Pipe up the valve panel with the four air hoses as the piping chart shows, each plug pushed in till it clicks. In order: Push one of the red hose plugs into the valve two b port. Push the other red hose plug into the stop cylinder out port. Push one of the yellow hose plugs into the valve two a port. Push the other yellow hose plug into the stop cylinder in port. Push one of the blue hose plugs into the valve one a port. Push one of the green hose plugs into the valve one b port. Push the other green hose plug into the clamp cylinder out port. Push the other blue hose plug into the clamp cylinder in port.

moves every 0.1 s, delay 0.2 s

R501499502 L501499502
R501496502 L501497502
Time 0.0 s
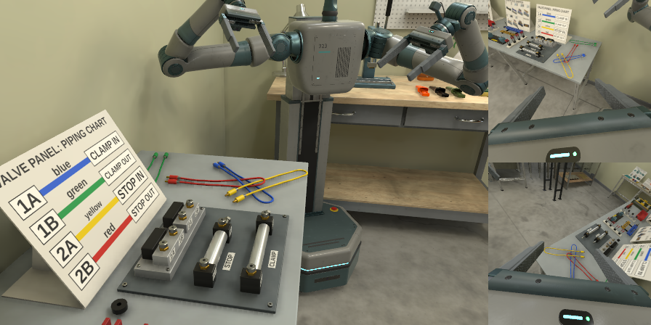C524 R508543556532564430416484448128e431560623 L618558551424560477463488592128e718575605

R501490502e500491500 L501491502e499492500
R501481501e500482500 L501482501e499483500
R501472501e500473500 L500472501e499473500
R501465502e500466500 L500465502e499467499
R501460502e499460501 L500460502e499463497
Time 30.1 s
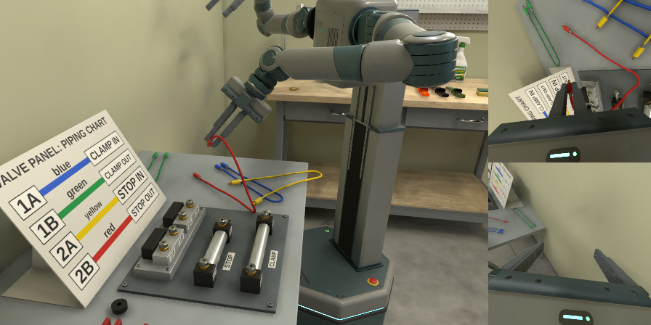C524 R469519682432564464443484580128e532537763 L476592481436576493573557462013e591530442

L486508459468515494500
L486511463468515493500
L487515468469514491500
L487520471469514490500
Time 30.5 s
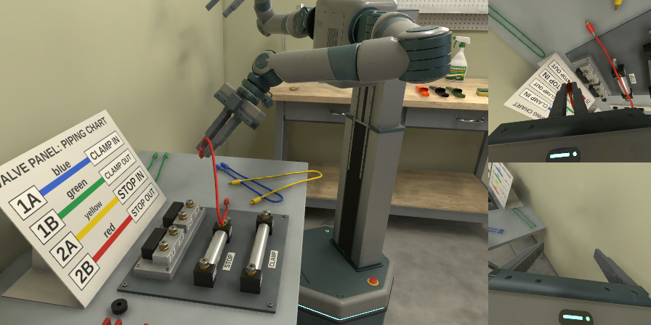C524 R469519682432564464443484580128e532537763 L471595467437574477566536434013e586529443

L488526476474512491500
L491533482482508494500
L494534488490504497500
L498530493
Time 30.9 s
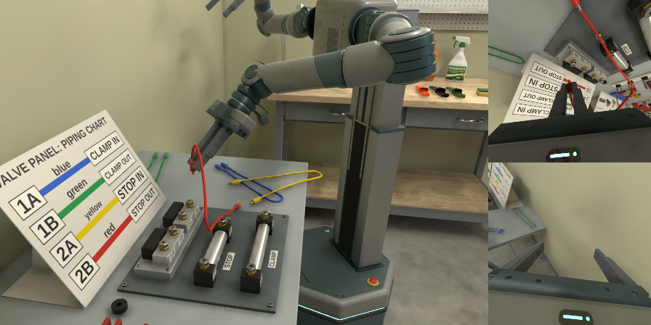C524 R469519682432564464443484580128e532537763 L467601458440571463557506418013e579531445

L500521497
L501512499
L501505500
L501502501
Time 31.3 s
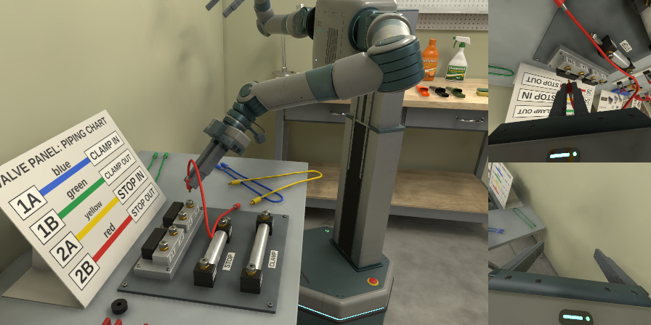C524 R469519682432564464443484580128e532537763 L465610456440570461555500417013e577535446

hold
hold
hold
hold
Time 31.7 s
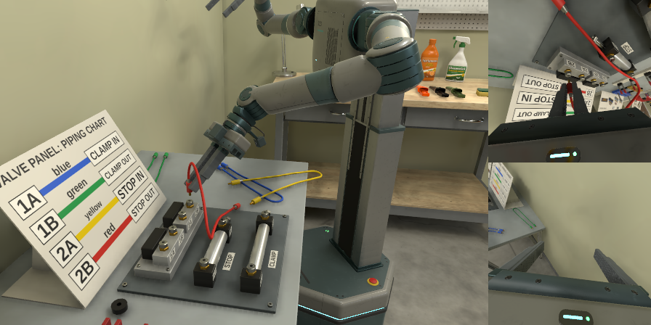C524 R469519682432564464443484580128e532537763 L465612456440570461555500417013e576535446

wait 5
L500502499e496498501
L500504499
L500506499
L500506499
L501506499
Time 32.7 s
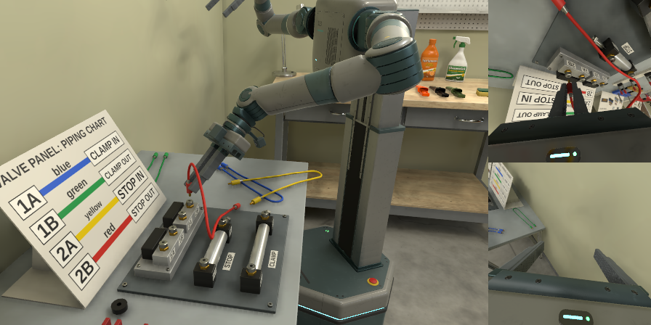C524 R469519682432564464443484580128e532537763 L465612456440570461555500417013e576535446

L501506500
L501506500
L501506500
hold
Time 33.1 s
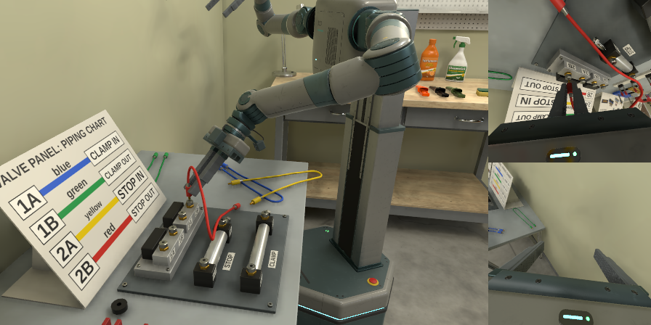C524 R469519682432564464443484580128e532537763 L465615456440570461555500417013e575536446

hold
hold
L502506501500500499500
L502510501501500498500
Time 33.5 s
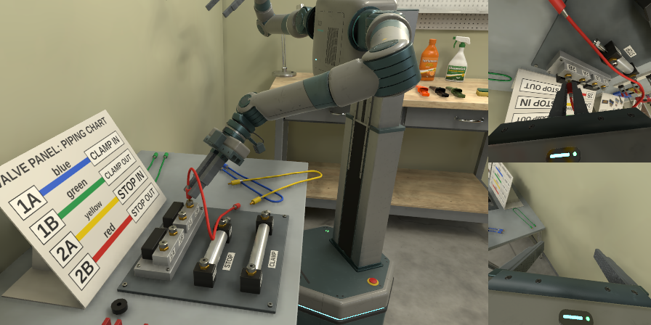C524 R469519682432564464443484580128e532537763 L465616456440569460555500417013e575536446

L502515501
L503517501
L503516501502500498500
hold
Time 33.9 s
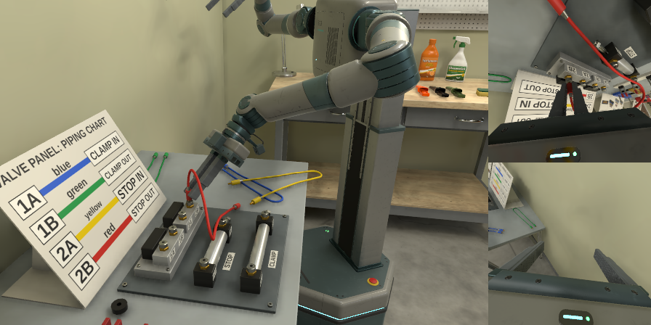C524 R470519682432564464443484580128e532537763 L465617456440569460555500417013e575537446

hold
L503510501502501497500
hold
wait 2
L503506501
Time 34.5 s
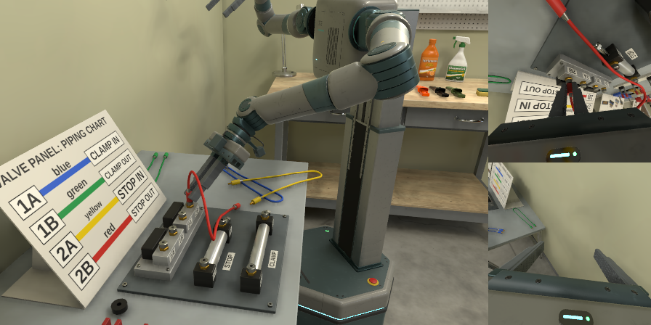C524 R470519682432564464443484580128e532537763 L465618456440569460555500417013e574538447

L503502501
L503501501
L503500501502500498515
hold
hold
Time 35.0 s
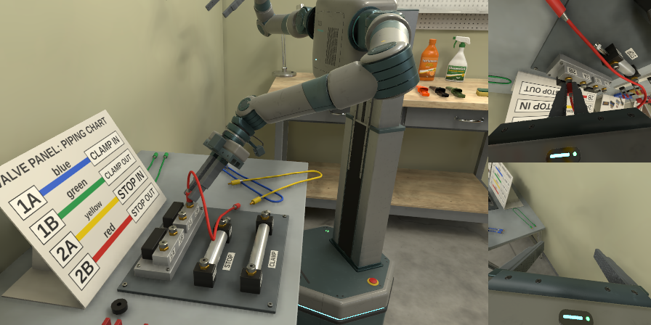C524 R469519682432564464443484580128e532537763 L465618456441570461555500416022e575537446

hold
L502498501
L505493503
L510487507
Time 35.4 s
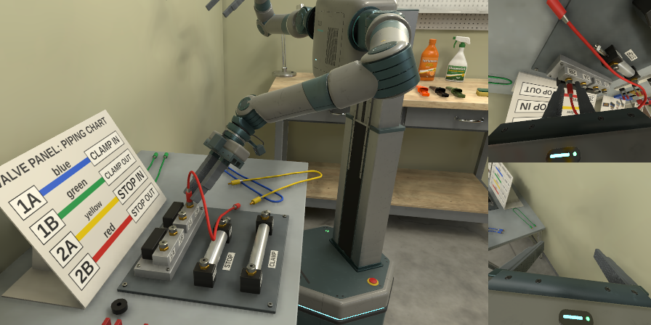C524 R469519682432564464443484580128e532537763 L465618456441571462555500417028e575537446

L518478512501499500500
L524471515503497500500
L525471516509491502500
L523476514516485504500
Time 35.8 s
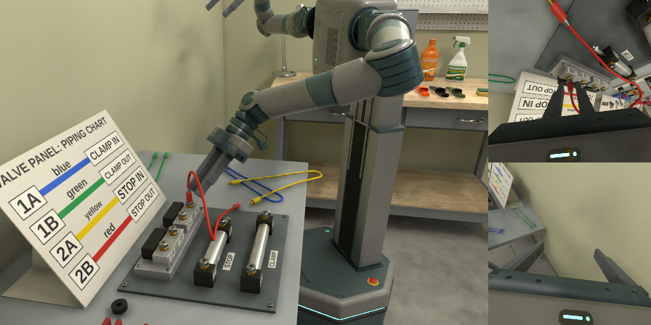C524 R469519682432564464443484580128e532537763 L469613459441571462556501417028e578535445

L518483511521479505500
L514487509524476506500e508494498
L512490507524475505500
L511491507524474505500
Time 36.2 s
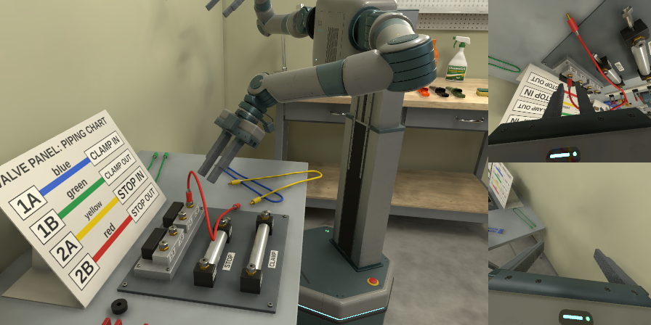C524 R469519682432564464443484580128e532537763 L476607463445576465570519431028e583533444

L511493506524474504500
L511493506523473504500
L510494506523473503500
L509494506522472503500
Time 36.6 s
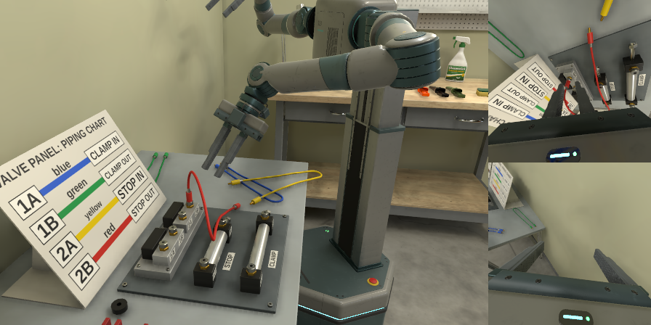C524 R469519682432564464443484580128e532537763 L479604465450582471584537460028e585532443

L509495505522472502500
L509495504521471502500
L509496504520471502500
L509497504520471501500e499497500
